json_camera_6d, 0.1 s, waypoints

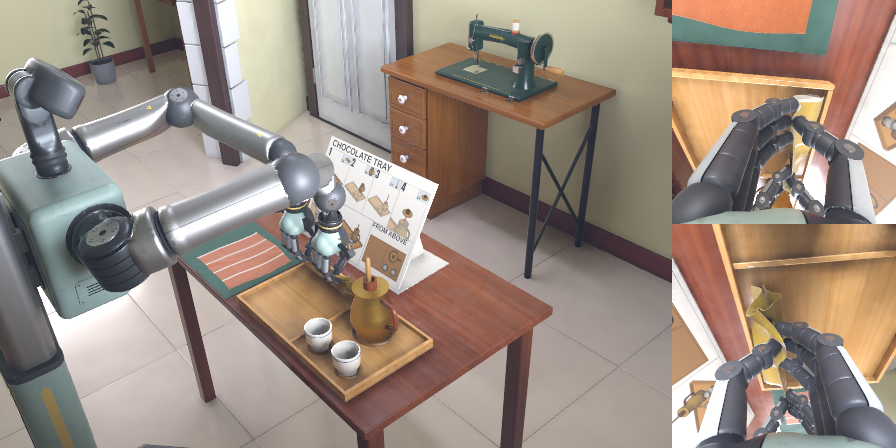R -10 128 1761, 2 83 56, -79 36 -50, 0, tips 0 -11 144, 23 -1 144, 0 6 148, -23 -5 144. L -90 83 1837, 8 84 53, 79 -38 48, 0, tips 0 19 143, 23 6 144, 0 2 146, -23 6 144. Base. Camera 1883, -8 -84 -53
{"right": {"position": [-0.010, 0.128, 1.761], "rotation": [0.612, 0.434, -0.661, -0.791, 0.357, -0.497], "gripper": 0.000, "thumb": [0.000, -0.011, 0.144], "index": [0.023, -0.001, 0.144], "middle": [0.000, 0.006, 0.148], "ring": [-0.023, -0.005, 0.144]}, "left": {"position": [-0.090, 0.083, 1.837], "rotation": [-0.607, -0.383, 0.696, 0.791, -0.375, 0.484], "gripper": 0.000, "thumb": [0.000, 0.019, 0.143], "index": [0.023, 0.006, 0.144], "middle": [0.000, 0.002, 0.146], "ring": [-0.023, 0.006, 0.144]}, "base": [0.000, 0.000, 0.000]}

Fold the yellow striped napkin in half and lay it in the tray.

{"right": {"position": [-0.028, 0.154, 1.760], "rotation": [0.564, 0.455, -0.689, -0.825, 0.349, -0.445], "gripper": 0.000, "thumb": [0.000, 0.000, 0.139], "index": [0.023, -0.001, 0.144], "middle": [0.000, -0.006, 0.143], "ring": [-0.023, -0.007, 0.144]}, "left": {"position": [-0.111, 0.113, 1.836], "rotation": [-0.557, -0.402, 0.726, 0.828, -0.336, 0.449], "gripper": 0.000, "thumb": [0.000, 0.015, 0.141], "index": [0.023, 0.006, 0.144], "middle": [0.000, 0.006, 0.144], "ring": [-0.023, 0.007, 0.144]}, "base": [0.000, -0.001, 0.000]}
